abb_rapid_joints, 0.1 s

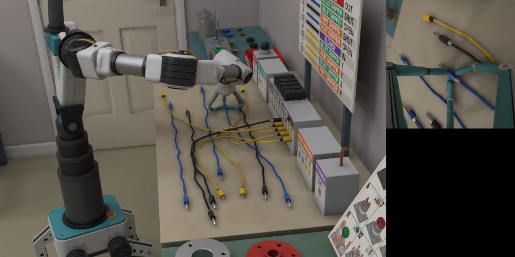R joints 107 62 -118 99 -65 44 -46, 585 -162 -10, 20 50 -85, -31 -79 -53, 24, tips 0 -19 168, 16 10 167, -17 8 168. Torso joints 251. Base. Camera -250 -1906 877, 33 83 -45, 91 -40 -6
MoveAbsJ [106.6,61.8,-118.1,99.3,-65.3,44.0,-45.8], vmax, fine, tool0;
g_MoveTo 24.4;
Set_thumb [0.0,-18.7,167.6];
Set_index [15.8,9.6,167.2];
Set_middle [-16.7,8.1,167.9];
Set_torso [251.0];
Set_base [0.0,0.0,0.0];

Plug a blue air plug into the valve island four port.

MoveAbsJ [105.3,61.7,-117.6,98.3,-64.1,44.3,-48.8], vmax, fine, tool0;
g_MoveTo 19.9;
Set_thumb [0.0,-15.7,166.6];
Set_index [13.7,8.6,167.2];
Set_middle [-12.7,8.1,166.9];
Set_base [0.1,0.0,0.0];
